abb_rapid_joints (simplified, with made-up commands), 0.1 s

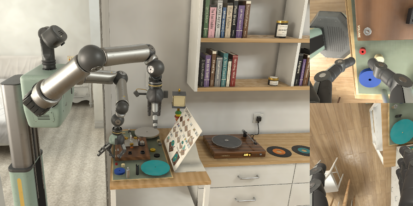R joints 133 25 -121 86 -83 38 52, 571 -199 453, 0 0 -100, 0 100 0, 126, tips 0 -75 145, 23 74 147, 0 74 147, -23 74 147. L joints 81 35 -114 120 -69 -17 -9, 358 151 72, -6 0 -100, 100 -2 -6, 22, tips 0 21 145, 23 -102 129, 0 -19 147, -23 -102 129. Torso joints 831. Base. Camera 519 -1475 954, 4 95 -32, 100 -3 2
T_ROB_R: MoveAbsJ [132.6,25.4,-121.4,85.6,-83.5,38.2,51.8], v10, fine, tool0;
T_ROB_R: g_MoveTo 126.1;
T_ROB_R: Set_thumb [0.0,-75.3,145.1];
T_ROB_R: Set_index [23.0,73.6,146.7];
T_ROB_R: Set_middle [0.0,73.6,146.7];
T_ROB_R: Set_ring [-23.0,73.6,146.7];
T_ROB_L: MoveAbsJ [81.3,35.2,-113.5,119.8,-68.7,-17.1,-9.1], v10, fine, tool0;
T_ROB_L: g_MoveTo 21.8;
T_ROB_L: Set_thumb [0.0,20.7,145.1];
T_ROB_L: Set_index [23.0,-102.5,129.1];
T_ROB_L: Set_middle [0.0,-18.8,146.7];
T_ROB_L: Set_ring [-23.0,-102.4,129.2];
Set_torso [831.1];
Set_base [0.0,0.0,0.0];

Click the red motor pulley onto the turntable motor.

T_ROB_R: MoveAbsJ [132.6,25.3,-121.4,85.6,-83.5,38.3,51.7], v10, fine, tool0;
T_ROB_L: MoveAbsJ [80.1,35.0,-113.9,118.6,-67.8,-17.9,-10.1], v50, fine, tool0;
T_ROB_L: g_MoveTo 21.9;
T_ROB_L: Set_thumb [0.0,20.1,144.6];
T_ROB_L: Set_index [23.0,-102.2,128.5];
T_ROB_L: Set_middle [0.0,-18.2,146.1];
T_ROB_L: Set_ring [-23.0,-102.4,129.3];
Set_base [0.1,-0.1,0.0];
